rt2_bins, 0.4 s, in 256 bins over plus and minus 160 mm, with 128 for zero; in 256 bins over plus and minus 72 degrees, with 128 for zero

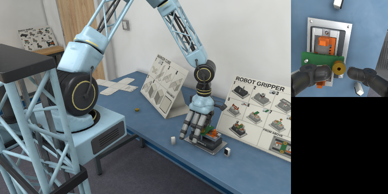R 540 -223 97, -2 0 -100, -100 4 2, 26, tips 0 -26 158, 30 113 166, 0 23 160, -30 116 164. Base. Camera -289 -628 717, 67 60 -44, 64 -77 -6

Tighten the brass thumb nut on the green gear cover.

0 128 127 128 128 129 207 212 128 128 128 128 132 125 128 128 128 128 131 126 128 128 128
